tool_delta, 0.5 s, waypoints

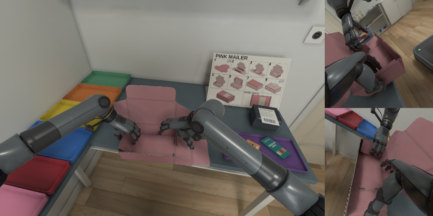R 58 534 405, -1 100 -3, -83 1 55, 96, tips 17 -26 116, 31 121 114, 6 122 115, -20 122 111. L -158 579 435, 1 100 1, -99 1 11, 36, tips 17 -21 123, 26 -74 125, 6 -73 125, -15 -74 121. Base. Head 9 41. Camera 1402, 0 66 75, 100 0 0

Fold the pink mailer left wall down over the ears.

R513498496497496538500t499497498i500501500m500500500r500500500 L500501503499500500485t500497500i500501500m500501500r500500500 B500500500 E500500
